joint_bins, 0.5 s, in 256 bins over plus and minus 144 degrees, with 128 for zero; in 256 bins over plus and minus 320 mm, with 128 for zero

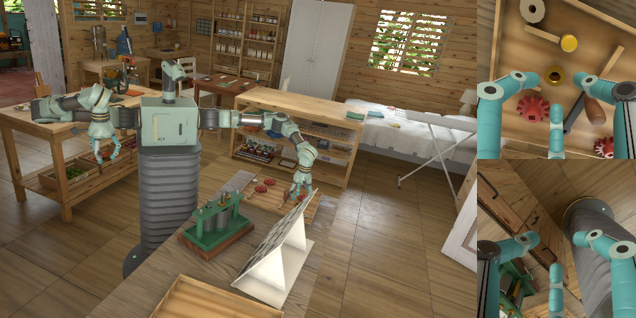R joints 115 54 -83 110 -121 141 22, 409 -283 329, 0 0 -100, -96 29 0, 46, tips 0 -31 147, 27 16 147, -27 15 146. L joints 110 79 -124 79 -110 91 -109, 407 611 71, 0 0 -100, 17 -98 0, 46, tips 0 31 147, 27 -16 147, -26 -15 147. Torso joints 426. Base. Camera 1612 -158 910, -85 30 -43, 28 95 10

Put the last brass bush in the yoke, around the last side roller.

128 128 128 128 128 128 128 82 128 128 128 128 128 128 128 128 128 123 127 128 127 131 122 130 82 128 128 128 128 128 128 128 128 128 128 128 128 128
